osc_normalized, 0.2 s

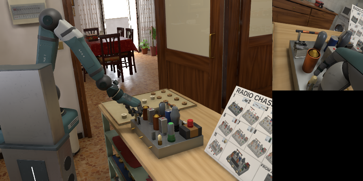R 184 -389 905, 33 -6 -94, -19 -98 -1, 12, tips 15 28 124, 16 66 125, 6 44 74. Base. Camera -944 -661 1422, 92 21 -32, 20 -98 -8

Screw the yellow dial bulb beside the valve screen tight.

[0.000, 0.000, 0.000, 0.000, 0.000, 0.000, 0.75, 0.000, 0.000, 0.000, 0.000, 0.000, 0.000, 0.000, 0.000, 0.000, 0.000, 0.000, 0.000]
